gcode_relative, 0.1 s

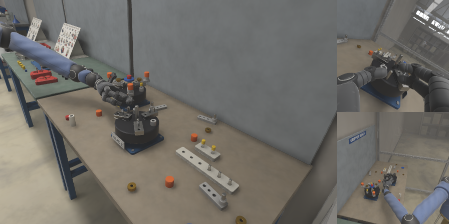R 323 -861 129, -68 -72 -11, -69 58 44, 24, tips 0 -24 158, 15 23 160, -15 22 160. Base. Camera -500 -1015 540, 88 -4 -48, -2 -100 5

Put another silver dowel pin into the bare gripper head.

G91 G1 X-0.4 Y-0.6 Z2.6 A4.4 B-1.7 C1.4 S24.0
